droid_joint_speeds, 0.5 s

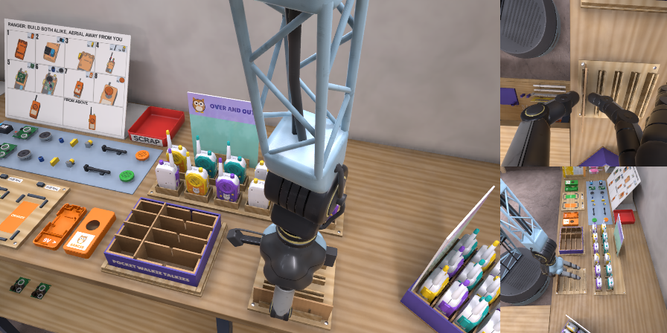R joints 7 44 6 117 -12 19 -19, 623 -21 66, -1 0 -100, 89 46 0, 14, tips 0 -20 175, 30 125 157, 0 18 178, -30 125 157. Torso joints 605. Camera 341 -167 650, 57 48 -67, 66 -75 3

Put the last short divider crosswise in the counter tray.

[0.00, 0.02, 0.00, -0.01, 0.00, -0.01, 0.00, 0.90, 0.000, 0.000, 0.000, 0.000, 0.000, 0.000, 0.000, 0.000, 0.000, 0.000, 0.000, 0.000, 0.000]
